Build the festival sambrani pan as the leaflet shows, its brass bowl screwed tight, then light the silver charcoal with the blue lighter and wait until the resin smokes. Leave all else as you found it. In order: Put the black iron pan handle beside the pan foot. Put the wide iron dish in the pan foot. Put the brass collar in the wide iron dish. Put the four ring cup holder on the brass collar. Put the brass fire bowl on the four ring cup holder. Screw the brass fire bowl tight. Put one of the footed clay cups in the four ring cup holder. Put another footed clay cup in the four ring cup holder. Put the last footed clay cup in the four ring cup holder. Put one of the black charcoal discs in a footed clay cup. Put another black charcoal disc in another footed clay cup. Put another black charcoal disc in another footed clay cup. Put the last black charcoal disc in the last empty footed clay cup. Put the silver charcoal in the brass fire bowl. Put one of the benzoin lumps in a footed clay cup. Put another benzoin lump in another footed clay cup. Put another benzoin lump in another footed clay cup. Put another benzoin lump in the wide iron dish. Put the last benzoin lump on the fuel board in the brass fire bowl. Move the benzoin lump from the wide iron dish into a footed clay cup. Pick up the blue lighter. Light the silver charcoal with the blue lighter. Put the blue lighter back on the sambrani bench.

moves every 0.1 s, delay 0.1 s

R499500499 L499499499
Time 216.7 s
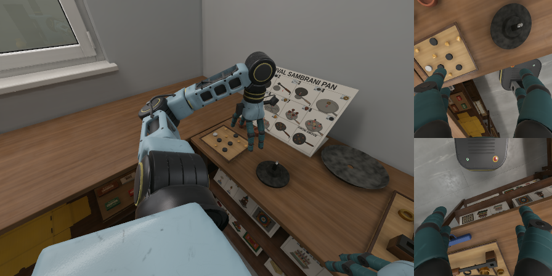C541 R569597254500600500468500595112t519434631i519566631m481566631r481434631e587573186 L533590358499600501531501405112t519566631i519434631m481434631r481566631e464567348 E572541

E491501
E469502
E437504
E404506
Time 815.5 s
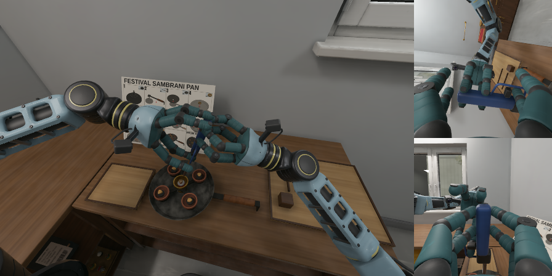C545 R500557316407469522523499597017t519484631i519518630m481516630r481483630e592605246 L495558308593529479468594488103t518560631i519440631m481440631r481560631e381552277 E512545

hold
hold
hold
hold
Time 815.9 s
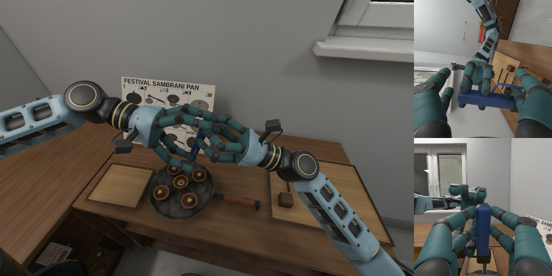C545 R500557316407469522523499597017t519484631i519518630m481516630r481483630e592605246 L495558308593529479468594488103t518560631i519440631m481440631r481560631e381552277 E512545

hold
hold
hold
hold
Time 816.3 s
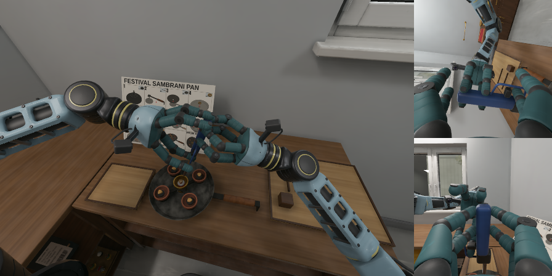C545 R500557316407469522523499597017t519484631i519518630m481516630r481483630e592605246 L495558308593529479468594488103t518560631i519440631m481440631r481560631e381552277 E512545

hold
hold
hold
hold
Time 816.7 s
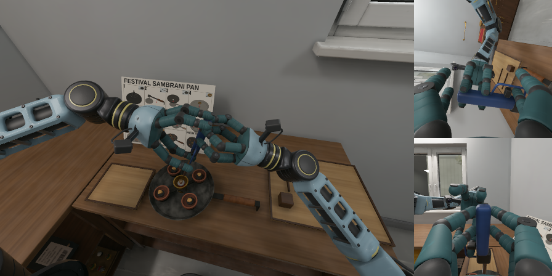C545 R500557316407469522523499597017t519484631i519518630m481516630r481483630e592605246 L495558308593529479468594488103t518560631i519440631m481440631r481560631e381552277 E512545

hold
hold
hold
hold
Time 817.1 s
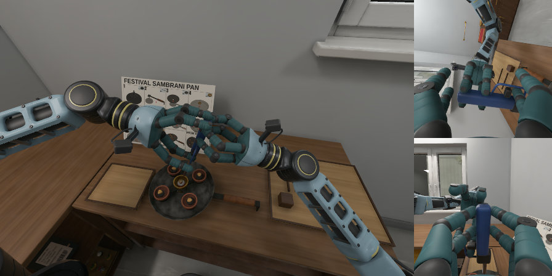C545 R500557316407469522523499597017t519484631i519518630m481516630r481483630e592605246 L495558308593529479468594488103t518560631i519440631m481440631r481560631e381552277 E512545

hold
hold
hold
hold
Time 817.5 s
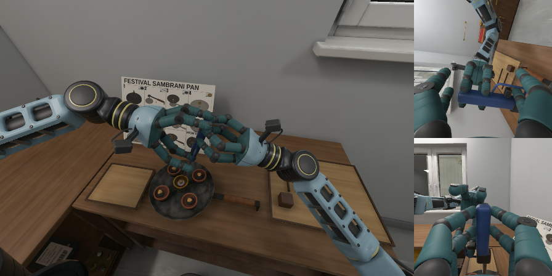C545 R500557316407469522523499597017t519484631i519518630m481516630r481483630e592605246 L495558308593529479468594488103t518560631i519440631m481440631r481560631e381552277 E512545

hold
hold
hold
hold
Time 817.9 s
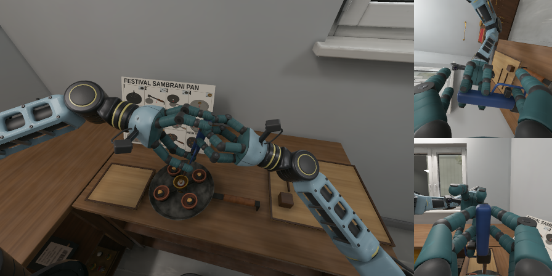C545 R500557316407469522523499597017t519484631i519518630m481516630r481483630e592605246 L495558308593529479468594488103t518560631i519440631m481440631r481560631e381552277 E512545

hold
hold
hold
hold
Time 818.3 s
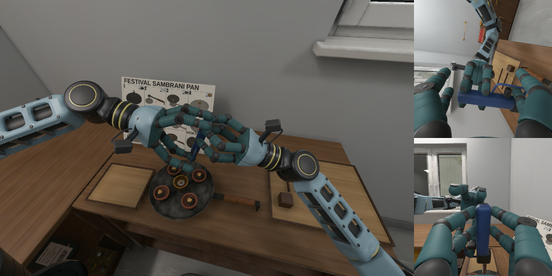C545 R500557316407469522523499597017t519484631i519518630m481516630r481483630e592605246 L495558308593529479468594488103t518560631i519440631m481440631r481560631e381552277 E512545

hold
hold
hold
hold
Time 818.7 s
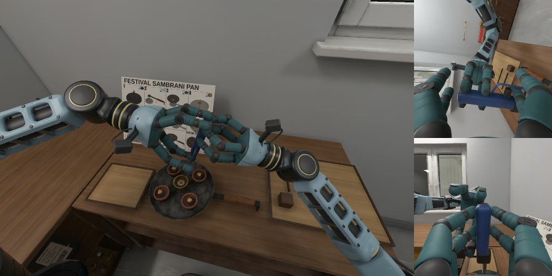C545 R500557316407469522523499597017t519484631i519518630m481516630r481483630e592605246 L495558308593529479468594488103t518560631i519440631m481440631r481560631e381552277 E512545

hold
hold
hold
hold
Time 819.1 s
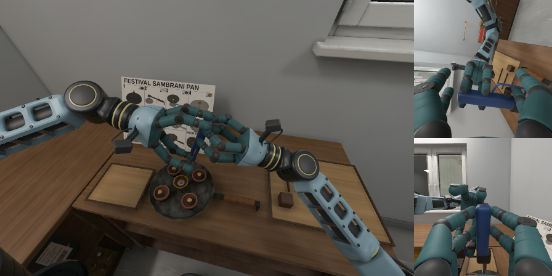C545 R500557316407469522523499597017t519484631i519518630m481516630r481483630e592605246 L495558308593529479468594488103t518560631i519440631m481440631r481560631e381552277 E512545

hold
hold
hold
hold
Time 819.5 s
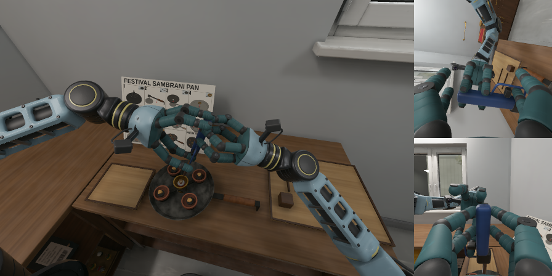C545 R500557316407469522523499597017t519484631i519518630m481516630r481483630e592605246 L495558308593529479468594488103t518560631i519440631m481440631r481560631e381552277 E512545

hold
hold
hold
Rt499524489i501461476m501460472r501540470
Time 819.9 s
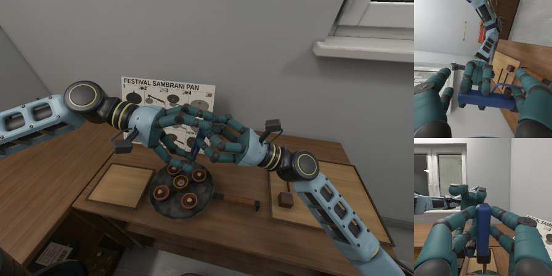C545 R500557316407469522523499597017t519484631i519518630m481516630r481483630e592605246 L495558308593529479468594488103t518560631i519440631m481440631r481560631e381552277 E512545

hold
hold
hold
hold
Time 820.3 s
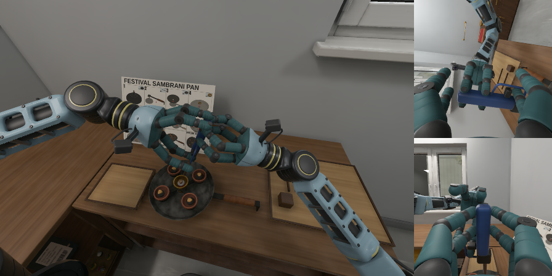C545 R500557316407469522523499597017t518484631i519517630m481516630r481484630e592605246 L495558308593529479468594488103t518560631i519440631m481440631r481560631e381552277 E512545

hold
hold
hold
hold
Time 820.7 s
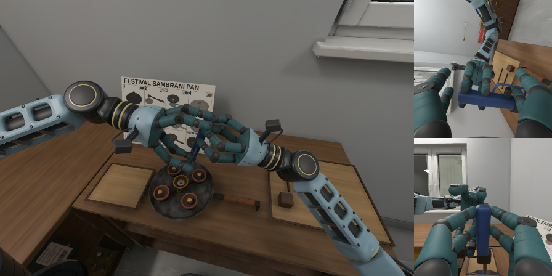C545 R500557316407469522523499597017t518484631i519517630m481516630r481484630e592605246 L495558308593529479468594488103t518560631i519440631m481440631r481560631e381552277 E512545

hold
hold
hold
hold
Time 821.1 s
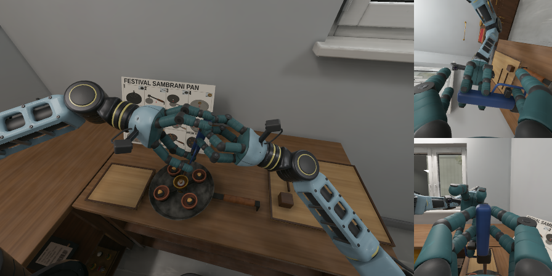C545 R500557316407469522523499597017t518484631i519517630m481516630r481484630e592605246 L495558308593529479468594488103t518560631i519440631m481440631r481560631e381552277 E512545

hold
hold
hold
hold
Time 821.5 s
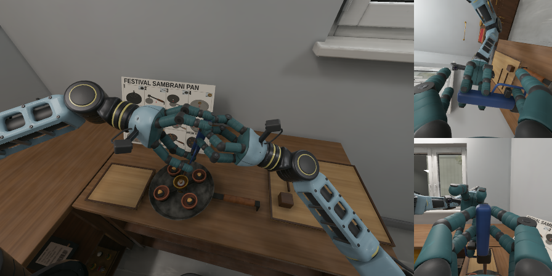C545 R500557316407469522523499597017t518484631i519517630m481516630r481484630e592605246 L495558308593529479468594488103t518560631i519440631m481440631r481560631e381552277 E512545

hold
hold
hold
hold
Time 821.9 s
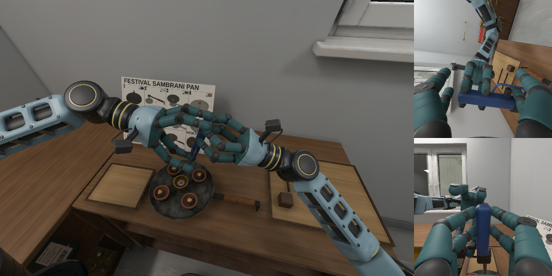C545 R500557316407469522523499597017t518484631i519517630m481516630r481484630e592605246 L495558308593529479468594488103t518560631i519440631m481440631r481560631e381552277 E512545

hold
hold
hold
hold
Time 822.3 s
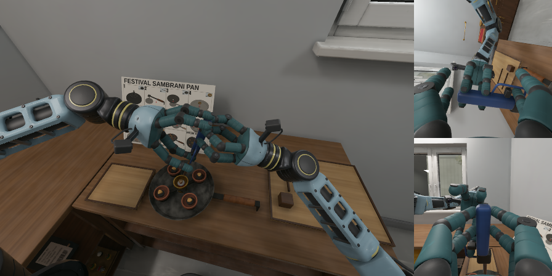C545 R500557316407469522523499597017t518484631i519517630m481516630r481484630e592605246 L495558308593529479468594488103t518560631i519440631m481440631r481560631e381552277 E512545

hold
hold
hold
hold
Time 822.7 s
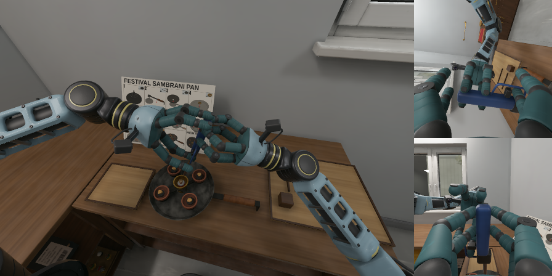C545 R500557316407469522523499597017t518484631i519517630m481516630r481484630e592605246 L495558308593529479468594488103t518560631i519440631m481440631r481560631e381552277 E512545

hold
hold
hold
hold
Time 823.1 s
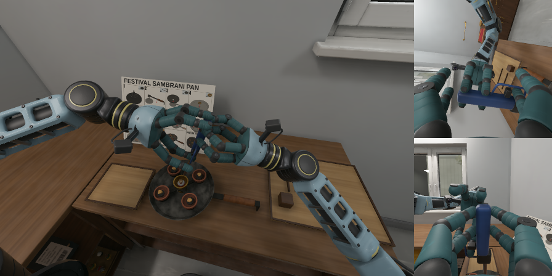C545 R500557316407469522523499597017t518484631i519517630m481516630r481484630e592605246 L495558308593529479468594488103t518560631i519440631m481440631r481560631e381552277 E512545

hold
hold
hold
hold
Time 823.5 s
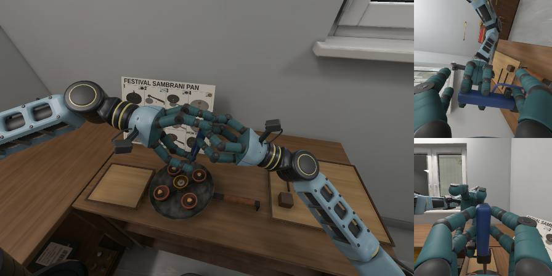C545 R500557316407469522523499597017t518484631i519517630m481516630r481484630e592605246 L495558308593529479468594488103t518560631i519440631m481440631r481560631e381552277 E512545

hold
hold
hold
hold
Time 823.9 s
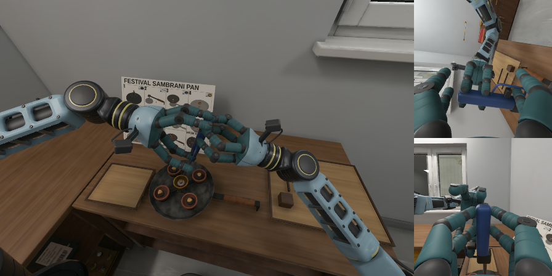C545 R500557316407469522523499597017t518484631i519517630m481516630r481484630e592605246 L495558308593529479468594488103t518560631i519440631m481440631r481560631e381552277 E512545

hold
hold
hold
hold
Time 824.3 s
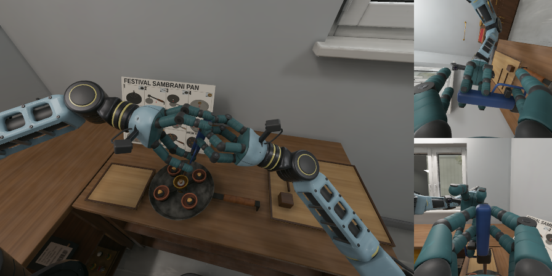C545 R500557316407469522523499597017t518484631i519517630m481516630r481484630e592605246 L495558308593529479468594488103t518560631i519440631m481440631r481560631e381552277 E512545

hold
hold
hold
hold
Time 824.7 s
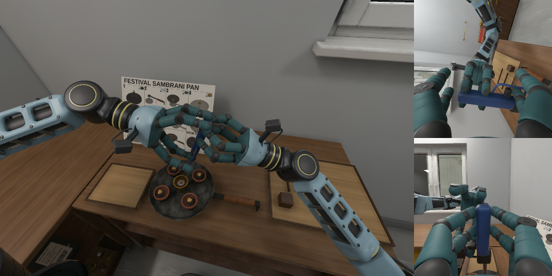C545 R500557316407469522523499597017t518484631i519517630m481516630r481484630e592605246 L495558308593529479468594488103t518560631i519440631m481440631r481560631e381552277 E512545

hold
hold
hold
hold
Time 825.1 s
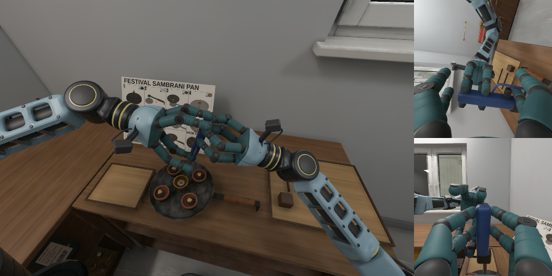C545 R500557316407469522523499597017t518484631i519517630m481516630r481484630e592605246 L495558308593529479468594488103t518560631i519440631m481440631r481560631e381552277 E512545

hold
hold
hold
hold
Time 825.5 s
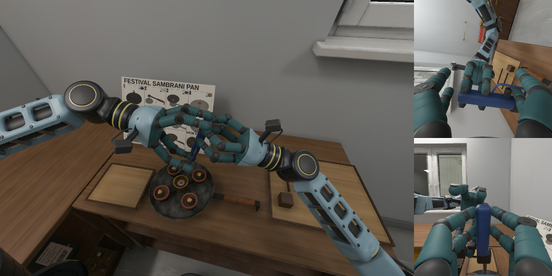C545 R500557316407469522523499597017t518484631i519517630m481516630r481484630e592605246 L495558308593529479468594488103t518560631i519440631m481440631r481560631e381552277 E512545

hold
hold
hold
hold
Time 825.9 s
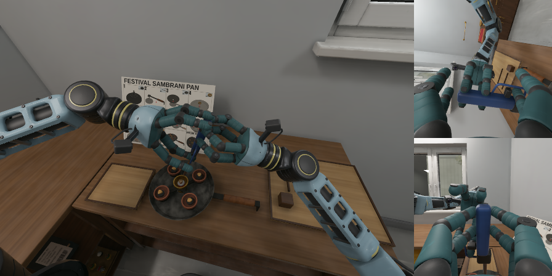C545 R500557316407469522523499597017t518484631i519517630m481516630r481484630e592605246 L495558308593529479468594488103t518560631i519440631m481440631r481560631e381552277 E512545

hold
hold
hold
hold
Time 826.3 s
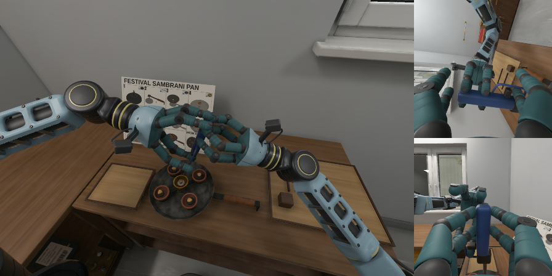C545 R500557316407469522523499597017t518484631i519517630m481516630r481484630e592605246 L495558308593529479468594488103t518560631i519440631m481440631r481560631e381552277 E512545

hold
hold
hold
hold
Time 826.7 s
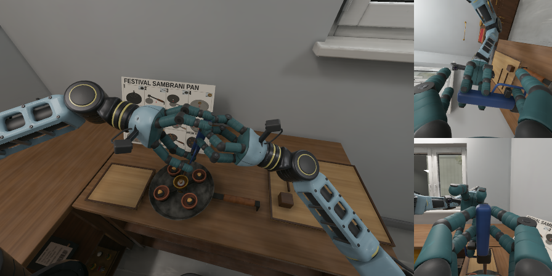C545 R500557316407469522523499597017t518484631i519517630m481516630r481484630e592605246 L495558308593529479468594488103t518560631i519440631m481440631r481560631e381552277 E512545

hold
hold
hold
hold
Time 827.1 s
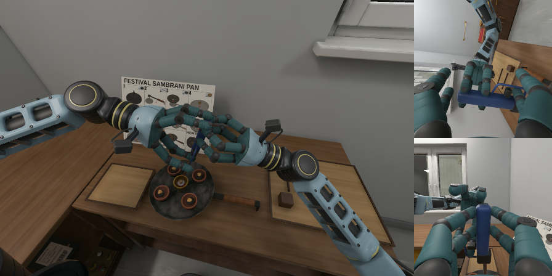C545 R500557316407469522523499597017t518484631i519517630m481516630r481484630e592605246 L495558308593529479468594488103t518560631i519440631m481440631r481560631e381552277 E512545

hold
hold
hold
hold
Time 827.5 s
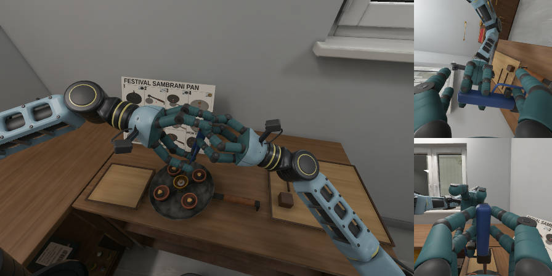C545 R500557316407469522523499597017t518484631i519517630m481516630r481484630e592605246 L495558308593529479468594488103t518560631i519440631m481440631r481560631e381552277 E512545

hold
hold
hold
hold
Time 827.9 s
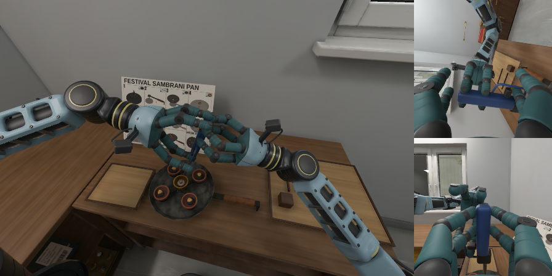C545 R500557316407469522523499597017t518484631i519517630m481516630r481484630e592605246 L495558308593529479468594488103t518560631i519440631m481440631r481560631e381552277 E512545

hold
hold
hold
hold
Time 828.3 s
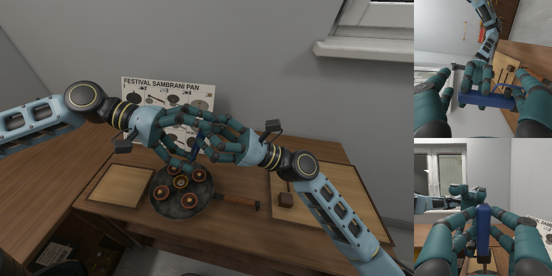C545 R500557316407469522523499597017t518484631i519517630m481516630r481484630e592605246 L495558308593529479468594488103t518560631i519440631m481440631r481560631e381552277 E512545

hold
hold
hold
hold
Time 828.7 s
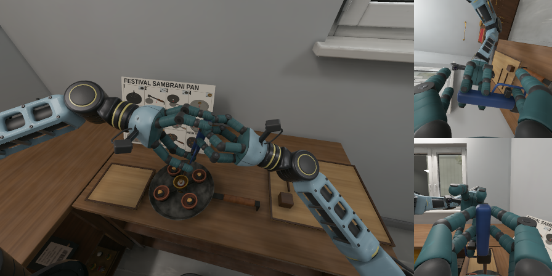C545 R500557316407469522523499597017t518484631i519517630m481516630r481484630e592605246 L495558308593529479468594488103t518560631i519440631m481440631r481560631e381552277 E512545

hold
hold
hold
hold
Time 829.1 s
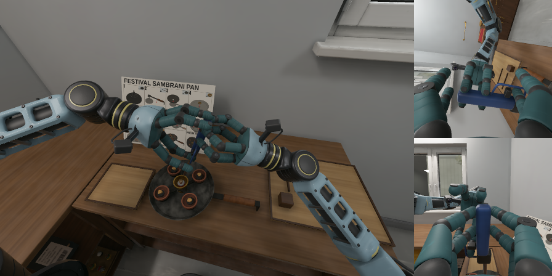C545 R500557316407469522523499597017t518484631i519517630m481516630r481484630e592605246 L495558308593529479468594488103t518560631i519440631m481440631r481560631e381552277 E512545

hold
hold
hold
hold
